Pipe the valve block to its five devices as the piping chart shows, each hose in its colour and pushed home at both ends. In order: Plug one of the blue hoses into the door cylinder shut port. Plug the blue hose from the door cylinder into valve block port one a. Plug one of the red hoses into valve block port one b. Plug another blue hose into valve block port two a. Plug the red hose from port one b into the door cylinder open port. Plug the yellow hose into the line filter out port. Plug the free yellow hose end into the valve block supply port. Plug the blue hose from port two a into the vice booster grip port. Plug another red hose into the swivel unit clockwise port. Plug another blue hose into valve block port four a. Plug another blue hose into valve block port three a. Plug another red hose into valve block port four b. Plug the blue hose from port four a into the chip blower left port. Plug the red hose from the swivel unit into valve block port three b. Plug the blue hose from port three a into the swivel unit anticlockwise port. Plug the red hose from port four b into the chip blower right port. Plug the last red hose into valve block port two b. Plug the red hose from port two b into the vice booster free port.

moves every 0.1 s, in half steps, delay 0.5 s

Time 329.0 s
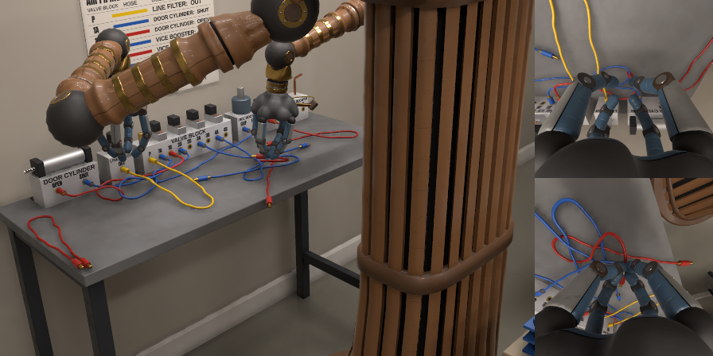C524 R498674696487599498441490420001t500494678i510505680m500514675r487498674e588577755 L402655658497600503496503400033t500526679i526500679m500473679r473500679e408597552

R476502553503542505500t500523483i462495470m500472480r526502481
R469504549503540503500t500524483i461495469m500471479r527502480
R462506549503538503500t500525482i460496468m500470478r528502479
R460504551503536503500i460496467e470516495
R459502552501534502500r529502479e466510496
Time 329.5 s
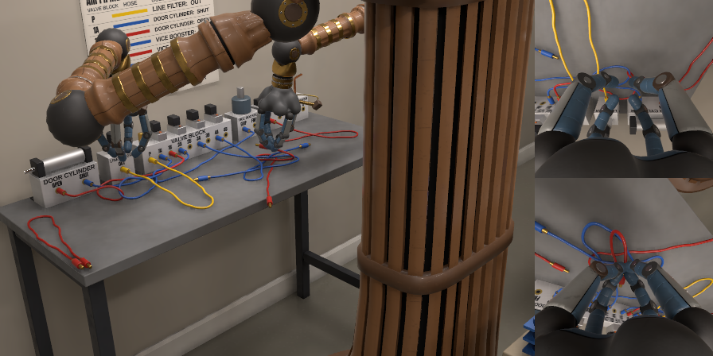C524 R498673711483599504415487450000t500494677i510505680m500514675r487498674e601581754 L402655658497600503496503400033t500526679i526500679m500473679r473500679e408597552

R459504552502530501500i459495467m500470477e461508497
R457506552501524498500
R458510548497518497500
R460510544495512494500
R463510539493506494500t500524482m502474480
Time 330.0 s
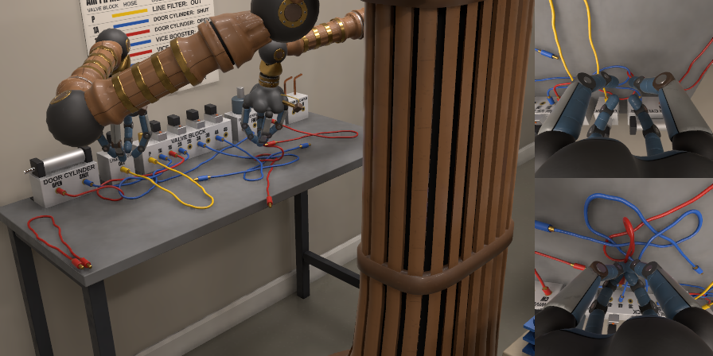C524 R488675726484598511402486484000t500495677i510505680m500514675r487498674e598587752 L402655658497600503496503400033t500526679i526500679m500473679r473500679e408597552

R472508531493502494500
R481506521495500496500e470498495
R493502510e482494499
hold
hold
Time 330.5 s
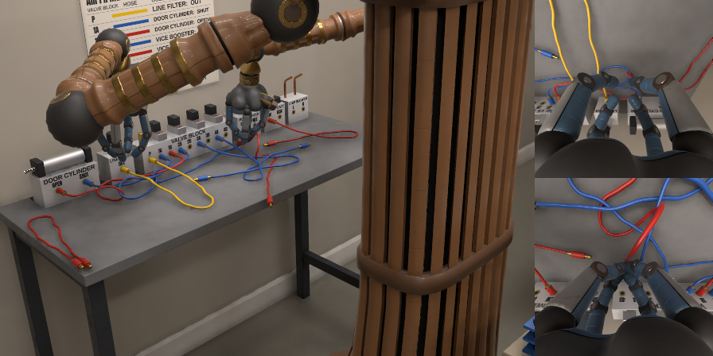C524 R477677739490599510401490503000t500495677i510505679m498510673r488500674e586589751 L402655658497600503496503400033t500526679i526500679m500473679r473500679e408597552

hold
Ri460496468r527500480
Rt500514489i472496478m502483488r519500487
Rt500491500i497496493m502501499r501500498
Rt500485501i515496500m502514505r488500504
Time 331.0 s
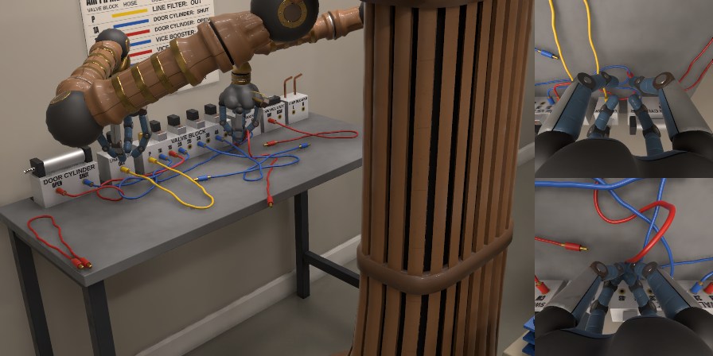C524 R473678743493600507400493503000t500495677i510505679m498510673r488500674e580588750 L402655658497600503496503400033t500526679i526500679m500473679r473500679e408597552

Rt500481502i517496501m502517506r487502505
Rt500486502i518497502
Ri513498501
hold
Ri499500500r499500500
Ri495501500
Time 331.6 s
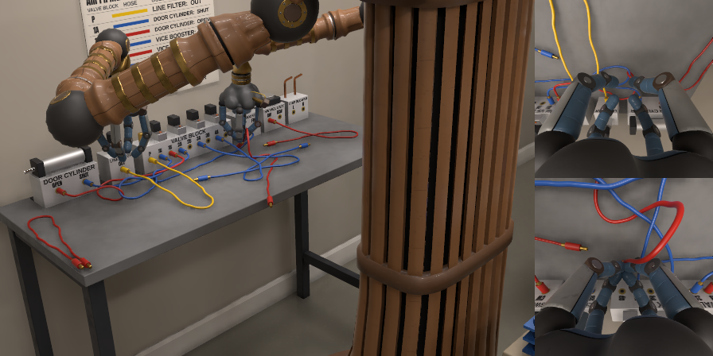C524 R473678743493600507400493503006t500488677i513502677m499513674r485498675e580588751 L402655658497600503496503400033t500526679i526500679m500473679r473500679e408597552

hold
R506496495
R509496490i498500500
hold
hold
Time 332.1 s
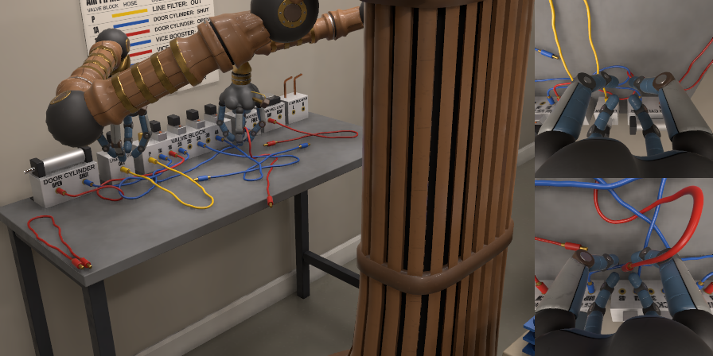C524 R473678743493600507400493503033t500474679i531499679m500526679r474500679e580588751 L402655658497600503496503400033t500526679i526500679m500473679r473500679e408597552

hold
hold
R502498499
hold
hold
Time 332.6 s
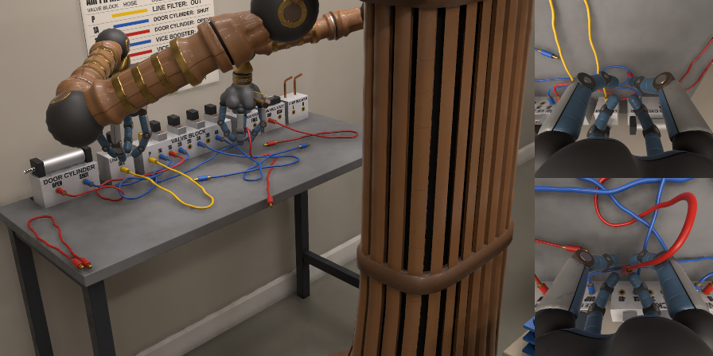C524 R474678742493599507400493503033t500474679i526500679m500527679r474500679e581588751 L402655658497600503496503400033t500526679i526500679m500473679r473500679e408597552

R502498501495502494500
R502498501490506491500
R500496500484508485500
R498496499479508481500
R498496499475510480500
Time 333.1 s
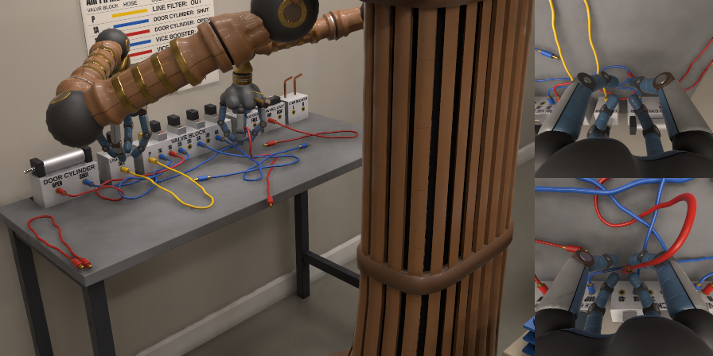C524 R474678742493600507400493503033t500474679i526500679m500527679r474500679e581588751 L402655658497600503496503400033t500526679i526500679m500473679r473500679e408597552

R501496498475512480500
R502496501475510480500
R502496501474508482500e445500481
R501496498477508485500m500499500
R500496500483508488500
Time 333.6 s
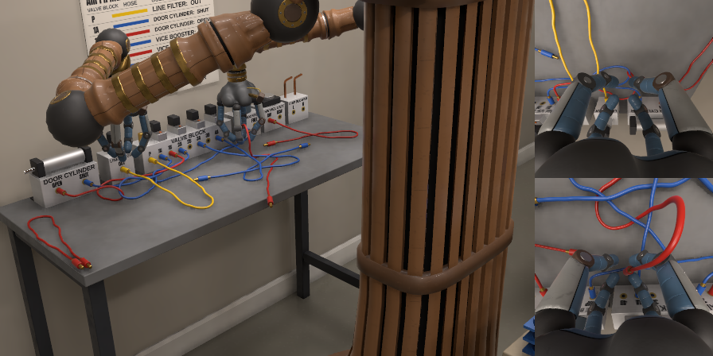C524 R474678742504600496400504509034t500474679i526500679m500527679r474500679e574588749 L402655658497600503496503400033t500526679i526500679m500473679r473500679e408597552

R502498499488506492500
R502498499492502493500m501499500
hold
hold
R504498499
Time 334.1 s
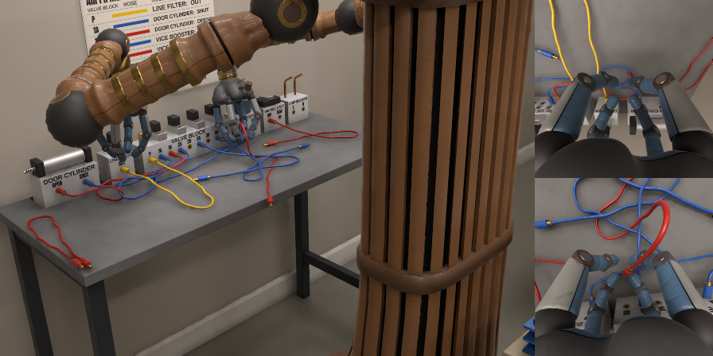C524 R474677741520594471404525514034t500474679i526500679m500527679r474500679e562589745 L402655658497600503496503400033t500526679i526500679m500473679r473500679e408597552

hold
hold
Rm500498500
hold
hold
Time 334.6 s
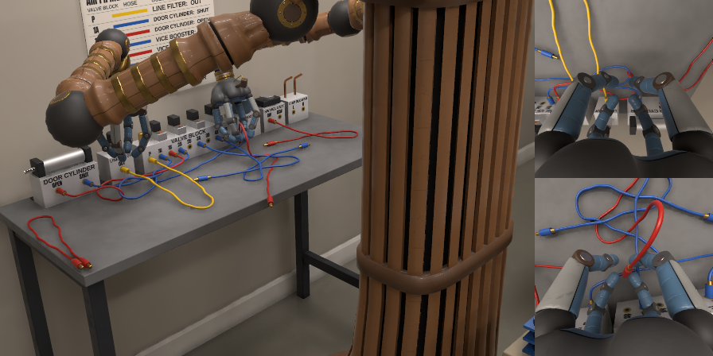C524 R474677741524590464406531515034t500474679i526500679m500527679r474500679e557590743 L402655658497600503496503400033t500526679i526500679m500473679r473500679e408597552

Rm500499499
hold
hold
hold
hold
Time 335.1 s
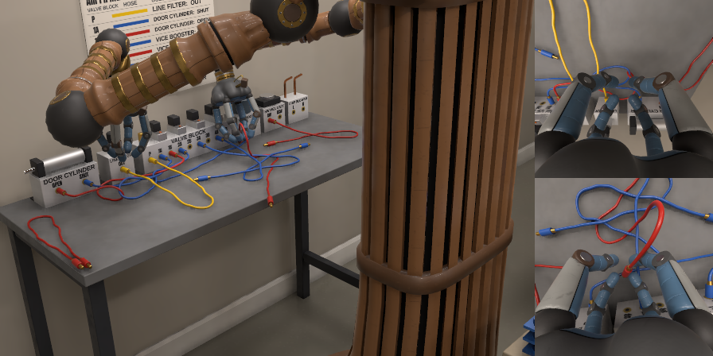C524 R474676741524590464406531515033t500474679i526500679m500526679r474500679e557590743 L402655658497600503496503400033t500526679i526500679m500473679r473500679e408597552

Rm500501500
hold
hold
hold
hold
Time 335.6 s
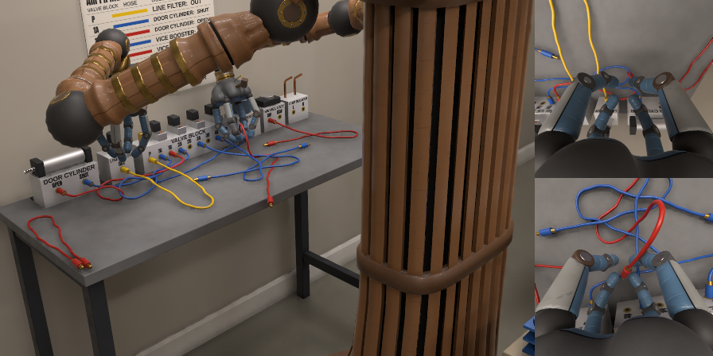C524 R474676741524590464406531515032t500474679i526500679m500525678r474500679e557590743 L402655658497600503496503400033t500526679i526500679m500473679r473500679e408597552

hold
R503498497500506500500
R502498492500512500500
R502498492499514502500
R502498492499512502500
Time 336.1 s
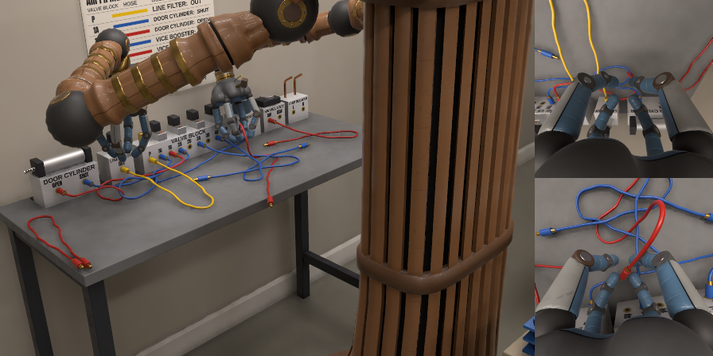C524 R474676741524590464406531515033t500474679i526500679m500526679r474500679e557590743 L402655658497600503496503400033t500526679i526500679m500473679r473500679e408597552

R504498495500508500500
hold
hold
hold
hold
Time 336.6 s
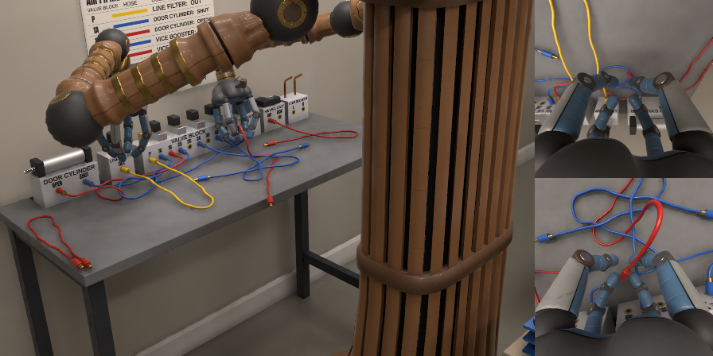C524 R474676740521590462407530521033t500474679i526500679m500526679r474500679e559591744 L402655658497600503496503400033t500526679i526500679m500473679r473500679e408597552

Rt500503500i497500500m500498500r502500500
Rt500505500i495500500m500496500r505500500
Rt500505500i495500500m500496500
Rt500505500i494500500m500495500r505500500
Rt500505500i494500500m499500500r499500500
Rt500505500i494500500m499501500
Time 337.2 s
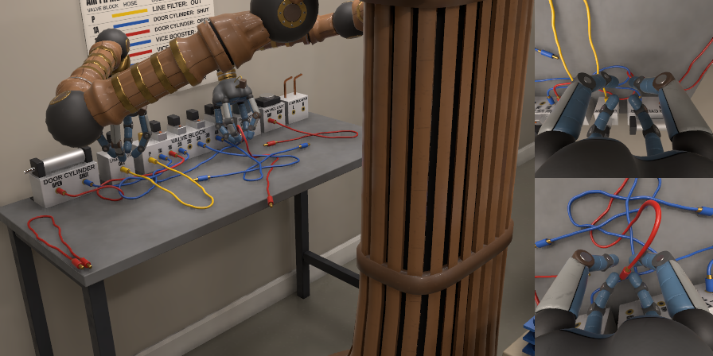C524 R474676739520590462408531525033t500474679i526500679m500526679r474500679e561591744 L402655658497600503496503400033t500526679i526500679m500473679r473500679e408597552

Rt500505500i493500499
Rt500505500i493500499
Rt500505500i493500500
Rt500505500i494500500
Rt500506500i499500499
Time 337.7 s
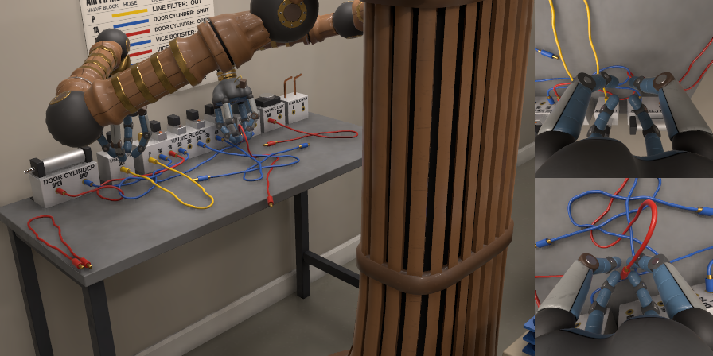C524 R474676739520590462408531525022t500481679i519500680m501523679r477500680e561591744 L402655658497600503496503400033t500526679i526500679m500473679r473500679e408597552

Rt500506499
Rt500507500
Rt500506496i490498495m500492496r508500496
Rt500515490i475497487m500478489r522500489
Rt500503499i497497499m500499500r501500500
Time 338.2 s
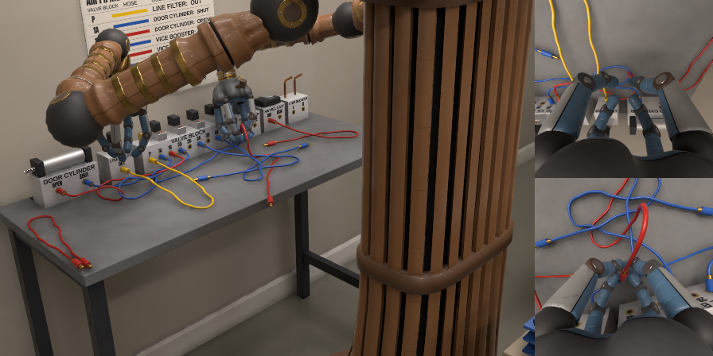C524 R474676739520590462408531525016t500488680i512501681m500524679r475500679e561591744 L402655658497600503496503400033t500526679i526500679m500473679r473500679e408597552

Rt500504501i494496502m500506503r499501503
Ri492496501r499500503
Ri489496498
Rr505500500
Ri491496496r505500500
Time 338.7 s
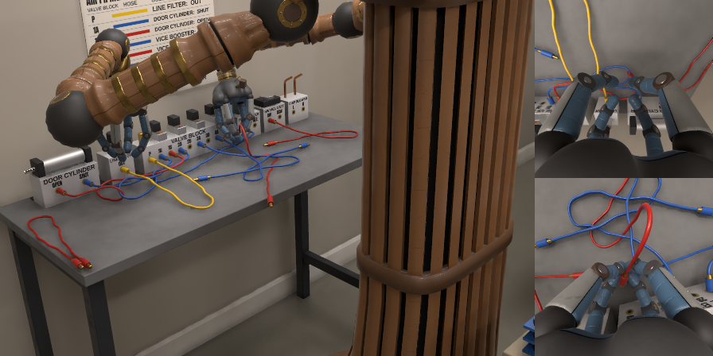C524 R474676739520590462408531525003t500495678i510504679m500517676r483499676e561591744 L402655658497600503496503400033t500526679i526500679m500473679r473500679e408597552

Rr505500500
Rr506500499
Rr507500499
Rr508500498
R502490499505500504500i493496497r509500499
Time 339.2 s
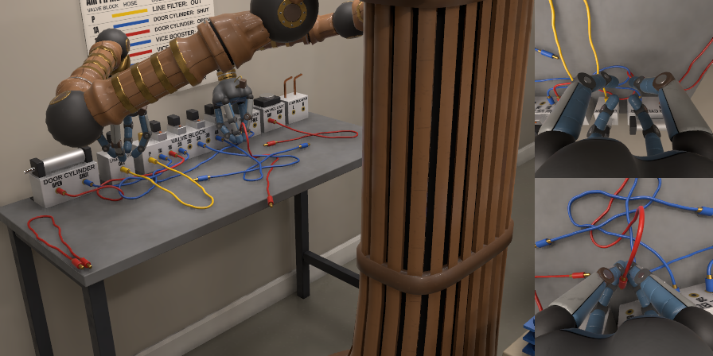C524 R474676739520590462408531525010t500493682i510504684m500522679r483500679e561591744 L402655658497600503496503400033t500526679i526500679m500473679r473500679e408597552

R504482499511500505500r511500499
R508476494518496510500r512500498e528480517
R511480491525494514500t500514493i480497490m500489495r518500489e540478520
R512486487530492517500t500526485i464497478m500475485r533499475
R515496484530488517500t500535477i451496464m500465475r544498461
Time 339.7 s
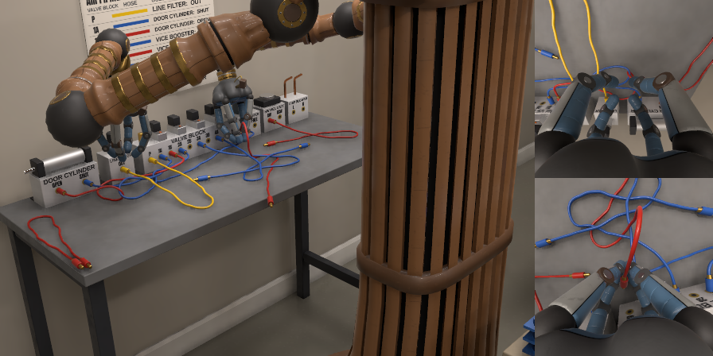C524 R474676739520590462408531525010t500493682i510504684m500522679r486500681e561591744 L402655658497600503496503400033t500526679i526500679m500473679r473500679e408597552

R515500484528488519500t500534477i451495463m501469477
R515500486524490518500m501470478
R512498487519492514500t500532478r543495464
R509498490514494510500
R506500495509496505500e503494503
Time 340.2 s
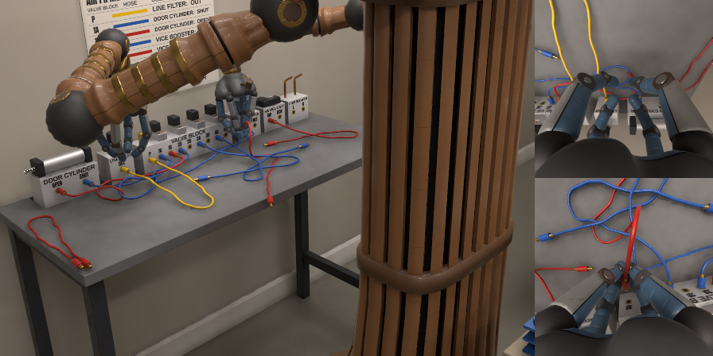C524 R475672738511598481405516525001t500495681i508505683m499516676r490504682e571587749 L402655658497600503496503400033t500526679i526500679m500473679r473500679e408597552

hold
hold
hold
hold
hold
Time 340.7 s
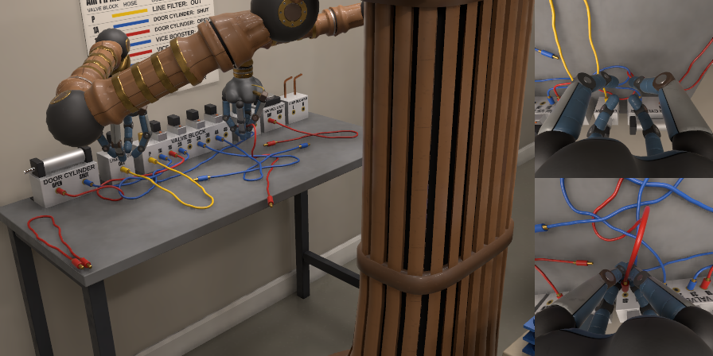C524 R478672735497600503402497518000t500497681i507506682m498515675r490505681e581586751 L402655658497600503496503400033t500526679i526500679m500473679r473500679e408597552

R502498499
hold
hold
hold
hold
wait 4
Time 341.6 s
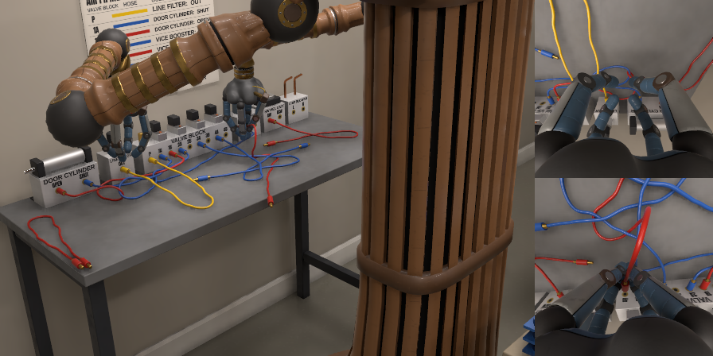C524 R478673735497600504402497517000t500497681i507506682m498515675r490505681e581585752 L402655658497600503496503400033t500526679i526500679m500473679r473500679e408597552

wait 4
R497498489500502500500
R490498478500506500500
R481498467500508500500
R474496461500508500500
R473496456499506502500e459504490
R474500455
R476502453500498500500
R477504451500494500500
R479508452500490500500
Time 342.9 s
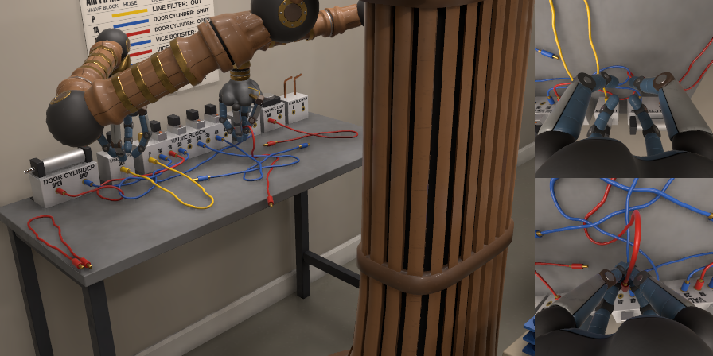C524 R474672730498600504402497522000t500497681i507506682m498515675r490505681e578586751 L402655658497600503496503400033t500526679i526500679m500473679r473500679e408597552

R483510453500484500500
R487508452500478500500e470500489
R492506452499474502500e471496491
R495506455499472502500
R497506455498470499500
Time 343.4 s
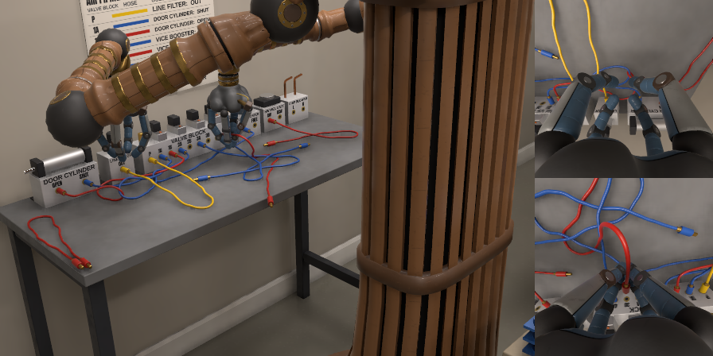C524 R467673717498600504402497521000t500497681i507507682m498515675r490505681e568588747 L402655658497600503496503400033t500526679i526500679m500473679r473500679e408597552

R500506458498470499500t500529481i456494468m502473481r540495468
R505506464498472499500t500532478i452494463m502470478r543495464
R505506468498478499500
R503504476500484500500
R502502486500490500500
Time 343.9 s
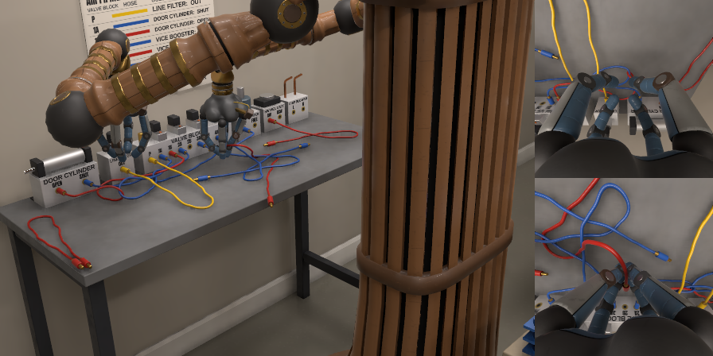C524 R463676704497600503400497498000t500497681i507506682m498515675r490505681e560589745 L402655658497600503496503400033t500526679i526500679m500473679r473500679e408597552

Rt500527483i459494472m502476484r537495472
Rt500521488i468494480m502483490r529495480
Rt500516491i474494485m502489494r523495485
Rt500517491r524495485
Ri473494485
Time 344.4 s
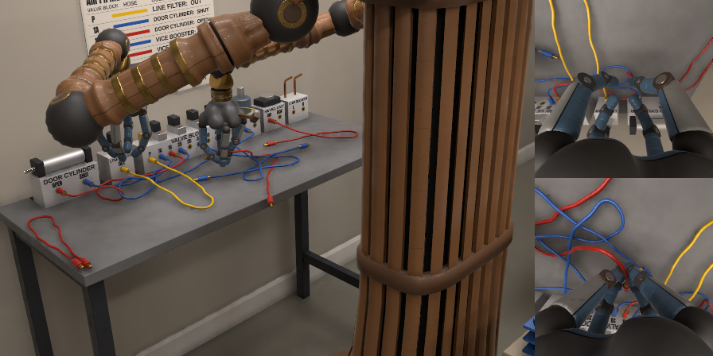C524 R463678696497600502403498476000t500496681i507506682m498515675r490505681e556589743 L402655658497600503496503400033t500526679i526500679m500473679r473500679e408597552

Rt500518490
R506500493500492500500
R508500488500482500500e492490500
R510504480500472500500t500519489i470494483m502486492r527496483
R514506475500464500500t500522487i466494479m502482489r530496479
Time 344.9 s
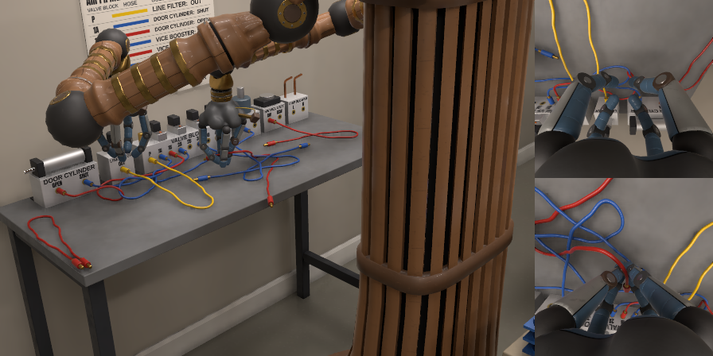C524 R463678695497600502403498476000t500496681i508506683m499516675r490504681e556589743 L402655658497600503496503400033t500526679i526500679m500473679r473500679e408597552

R515508471501460498500t500525485i462494476m502479487r534496476
R514508473501460498500t500528483i458494472m502476484r538496472
R514506473500458500500t500531480i455494468m502473481r541496468
R514504475500458500500t500534478i451494464m502469478r544496464e490488499
R515506477499458498500e486486498
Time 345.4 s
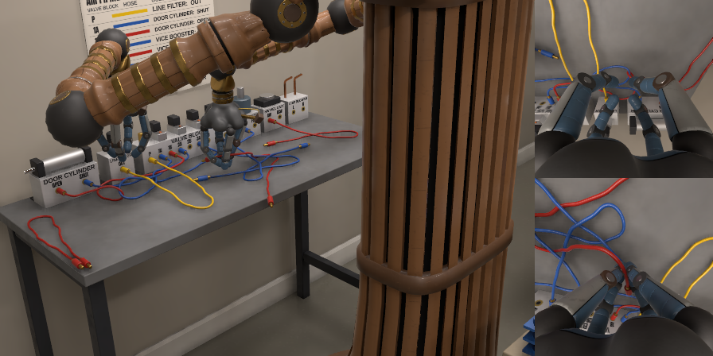C524 R465679692497600501408498460000t500496681i508506683m498515675r490504681e555588743 L402655658497600503496503400033t500526679i526500679m500473679r473500679e408597552

R515506479499458498500i452493464r544495464e488488498
R514506481500458500500e488488498
R511506484500460500500
R510506486501460498500
R510508486501460498500
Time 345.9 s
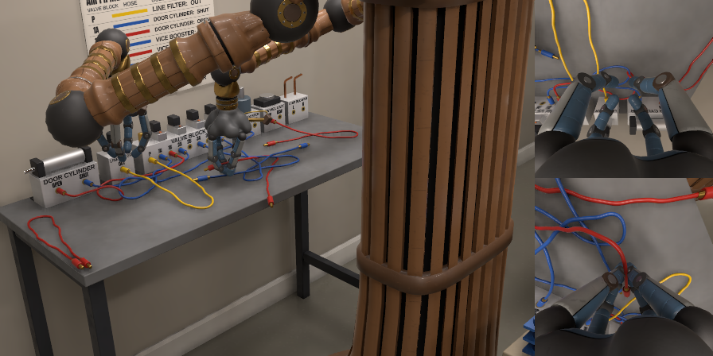C524 R468681685498600501431499427000t500497680i507507682m498515675r490505681e553586743 L402655658497600503496503400033t500526679i526500679m500473679r473500679e408597552

R510506488500460500500
R510506488500462500500
R510506488500466500500
R507506490501470498500
R504504493500474500500e485488495
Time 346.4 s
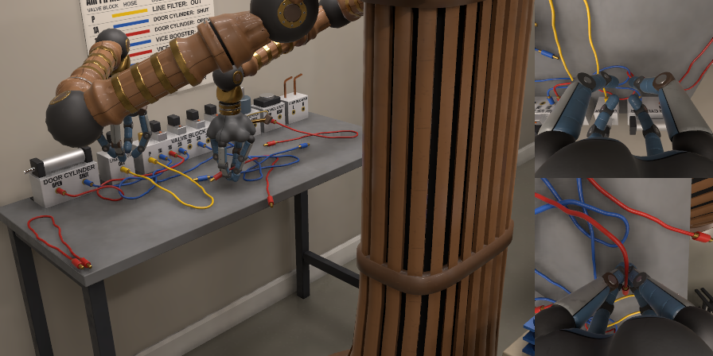C524 R471683680499600500465500406000t500497680i507508682m497516675r490505681e550582742 L402655658497600503496503400033t500526679i526500679m500473679r473500679e408597552

R502504494500480500500e489490497
R503502497500488500500
hold
hold
hold
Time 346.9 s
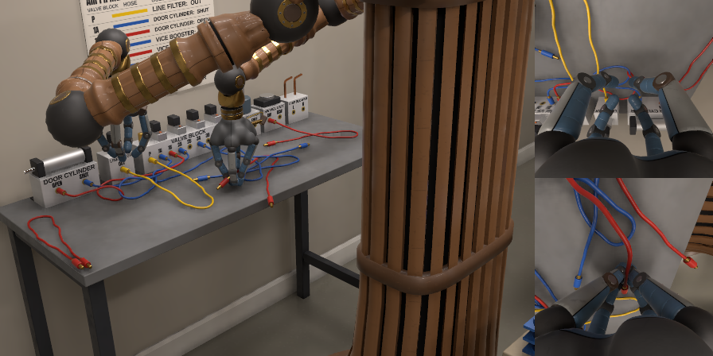C524 R472686677500600500500500400000t500497680i507508682m497516675r490505681e546580741 L402655658497600503496503400033t500526679i526500679m500473679r473500679e408597552

Rt500528482i457495469m503472481r539496469
Rt500510492i479495485m503487492r517496487
Rt500485500i510496498m503504501r493496496
Rt500478500i513496496m502511504r483496499
Rt500482500i518496498r485497500
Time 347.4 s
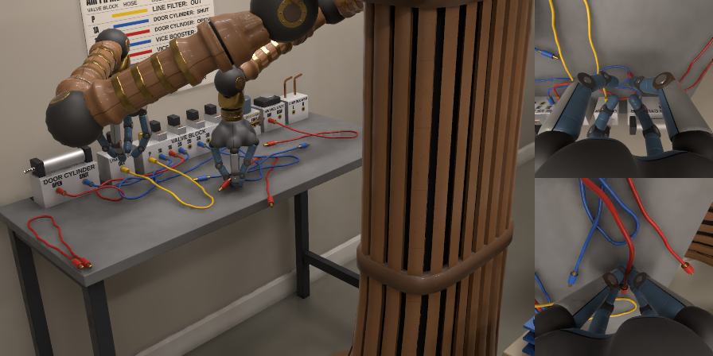C524 R472686677500600500505500400000t500497680i507508682m497516675r490505681e546579741 L402655658497600503496503400033t500526679i526500679m500473679r473500679e408597552

Rt500489499i514496500
Rr496499500
Rt500498499
hold
hold
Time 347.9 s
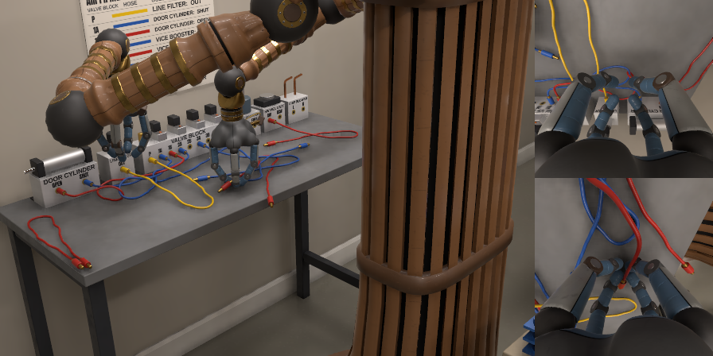C524 R472686677500600500505500400022t500480680i515503679m500521677r480501678e546579741 L402655658497600503496503400033t500526679i526500679m500473679r473500679e408597552

R502500499
R501502496
R499504496
R497506495500498500500
R498506493
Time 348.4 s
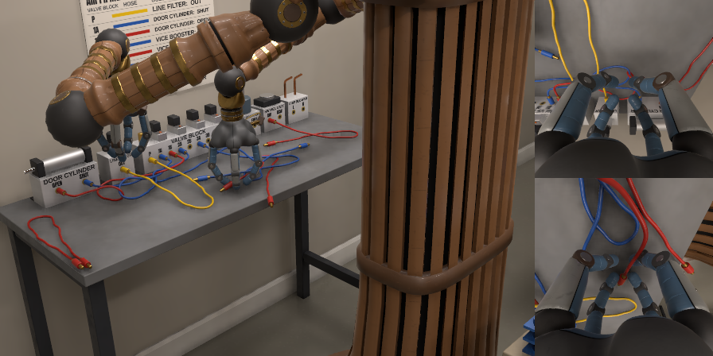C524 R472686677500600500505500400033t500474679i526500679m500526679r473500679e546579741 L402655658497600503496503400033t500526679i526500679m500473679r473500679e408597552

R498506493
R498506493m500501500
R499506496i501501500m500502500
R501506498499498502500
Rt500499500m500503500
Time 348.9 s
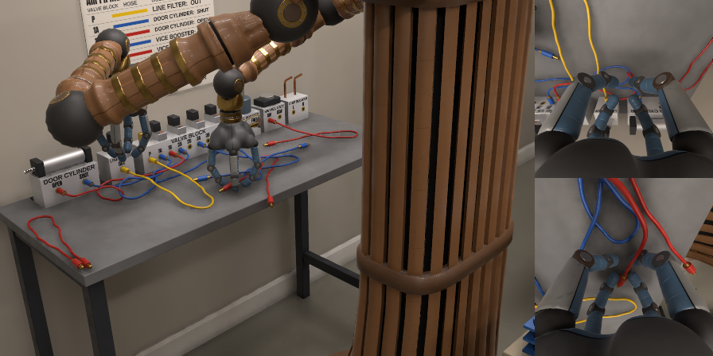C524 R472687676500600500506500400033t500473679i526500679m500526679r473500679e545580740 L402655658497600503496503400033t500526679i526500679m500473679r473500679e408597552

Rm500502501r499501501
Rm500502501
hold
R502506499i501502501r498501501
R503506497500506500500t500495501i505502501m499506501r494501501
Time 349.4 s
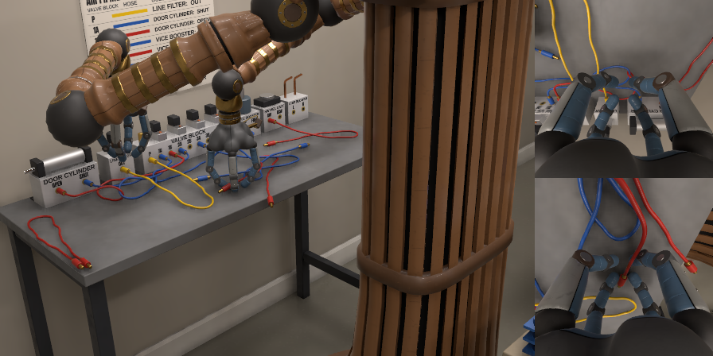C524 R471688675500600501507501400032t500474679i526499678m500526678r474500678e544581739 L402655658497600503496503400033t500526679i526500679m500473679r473500679e408597552

R504506495500518500500t500494501r493501501
R504506493500528500500t500494501i506502501m499506501r493501501
R504506493500534500500i505501501m499505501r494501501
R504506493499534502500m499504501
R502506492499532502500t500502499i497500499m500497499r503499499e503516497
R502506492498522499500t500509496i487500495m500488495r513499495
R503506497498510499500t500515493i479500490m500479490r522499490
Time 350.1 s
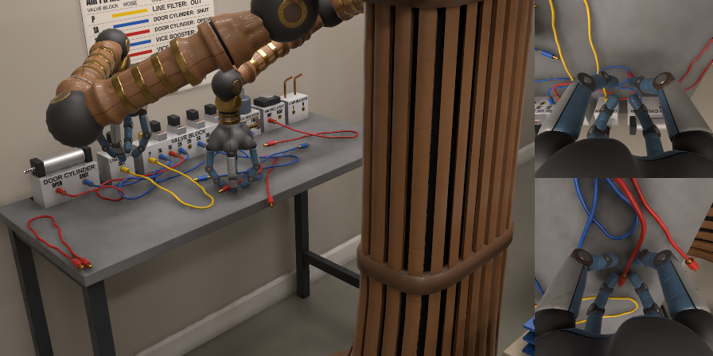C524 R471688674500600501501501400038t500471678i528500678m500529678r472500678e544582739 L402655658497600503496503400033t500526679i526500679m500473679r473500679e408597552

Rt500516493i477500488m500478488r523500488
Rt500493504i511500505m499510505r490501505
Rt500487507i517500508m498516508r486503506
Rt500487506i519500508m497518508r485503506
Rt500490504i508500503m499511504r488502504
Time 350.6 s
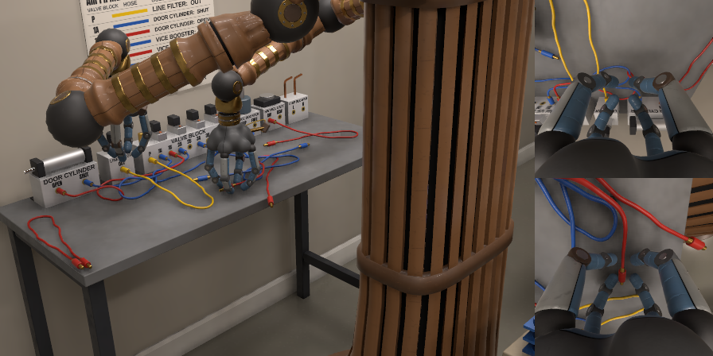C524 R471688673500600501474501404035t500472677i526500677m500527677r473500677e544585738 L402655658497600503496503400033t500526679i526500679m500473679r473500679e408597552

Rt500492503i505500502m499507503r492501503
hold
R506508502t500495502r496500502
R509508505500502500500m500504502r496500502
R514510508i502500501r497500502
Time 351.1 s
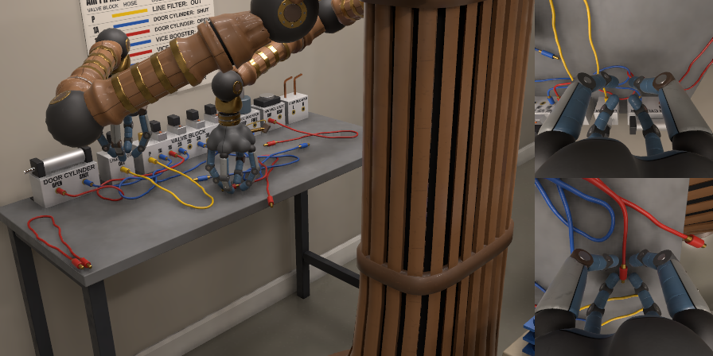C524 R471688672500600500472500404037t500472678i528500678m500528678r471500678e545585739 L402655658497600503496503400033t500526679i526500679m500473679r473500679e408597552

R518510510500504500500t500497502r498499502
R520510510t500498501m502501501r500498501
R519512508501502498500t500499500i500499500m502500500r501497500
R515512507t500499500m503499500r502497500
Rt500500501i499500500m503498500r502497500
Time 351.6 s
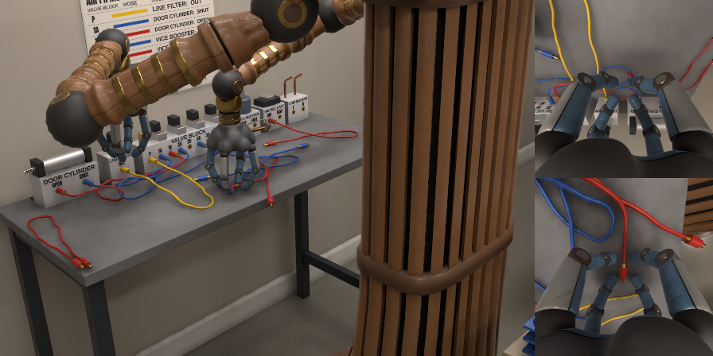C524 R471687673499600500472500404044t500468680i531500679m499532680r467502680e545585739 L402655658497600503496503400033t500526679i526500679m500473679r473500679e408597552

Rt500500501m503498500r502497500
Rm502497499
Rt500502500i498499500m501497499r503498499
Rt500506499i494499499m500493499r507500499
Rt500506500i494499500
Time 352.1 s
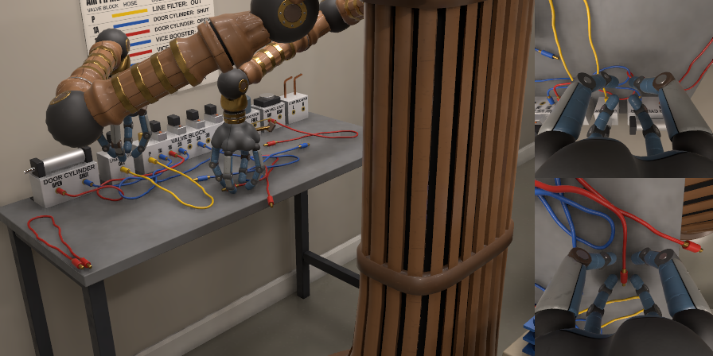C524 R473687674498600500470499405046t500468679i531500679m499533680r467502680e549585741 L402655658497600503496503400033t500526679i526500679m500473679r473500679e408597552

Rt500505500i495500500m499495500r506501500
Rt500505500i496500500m499496500r505501500
Rt500505500i496500500m499495500r505500500
Rt500505500i496500500r505500500
Rt500504500i496500500m499501500r499501500
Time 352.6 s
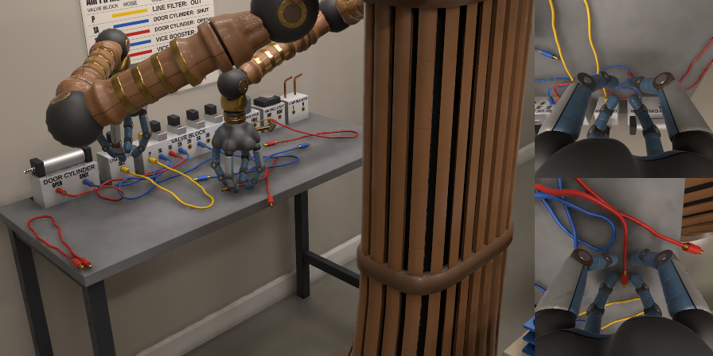C524 R474687675499600500470500405037t500472679i528500679m501529679r472499679e549585741 L402655658497600503496503400033t500526679i526500679m500473679r473500679e408597553

Rt500504500i496500500m499502500
Rt500504500i496500500
Rt500504501i496500501
Rt500504500i496499500
Rt500505500i495499500
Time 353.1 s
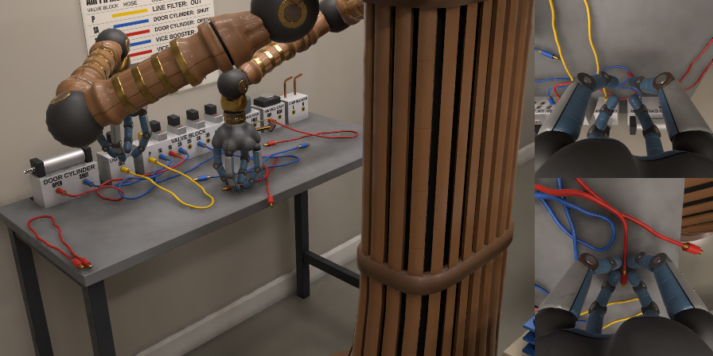C524 R474687675499600500470500405021t500481679i521500679m501522679r480499679e549585741 L402655658497600503496503400033t500526679i526500679m500473679r473500679e408597552

Rt500506499i494499499
Rt500506499i499499499
R501502496t500507499
R501492496t500510495i487498493m500489495r511500495
R502474499t500519487i471496482m500474485r526500485
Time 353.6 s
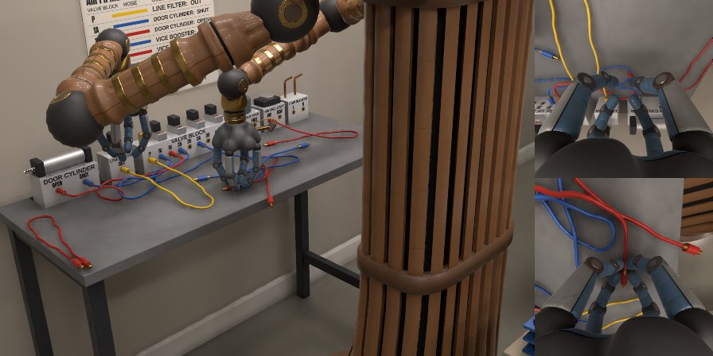C524 R474687675500600500470500405018t500487679i516501679m500524679r478500679e549585741 L402655658497600503496503400033t500526679i526500679m500473679r473500679e408597552

R502456501t500524482i463496475m500467479r532500479
R504454499t500517488i472496483m499483490r517500490
R505462497t500512493i480496490m498492496r507500496e496476505
R504478499t500508495i486496493m498498499r502500499
Rt500506497i490497496m498502501r498501501
